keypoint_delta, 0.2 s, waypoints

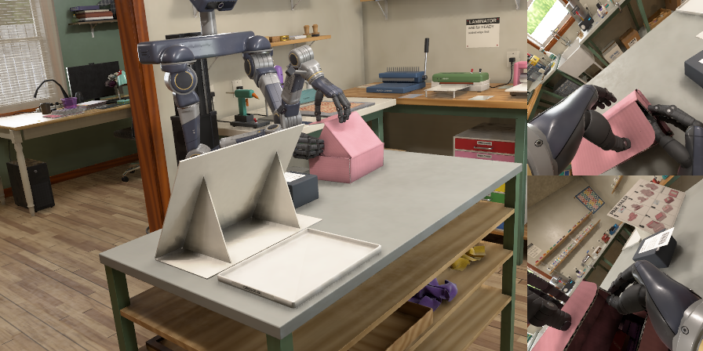R 154 405 1802, 92 7 -38, -38 0 -92, 1, tips 15 36 125, 21 52 125, 5 52 125, -12 51 122, -25 50 108. L 195 334 1848, 1 100 -1, -75 1 66, 79, tips 15 -1 124, 21 -95 126, 4 -95 125, -13 -95 121, -28 -96 107. Base. Camera 1385, -2 27 96, 100 9 0

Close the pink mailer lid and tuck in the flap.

R500501500502500504498500495t500497500i500504500m500504500r500504500l502501499 L501501500503499496496499502t499497500i500501500m500500500r500500500l500500500 B500500500
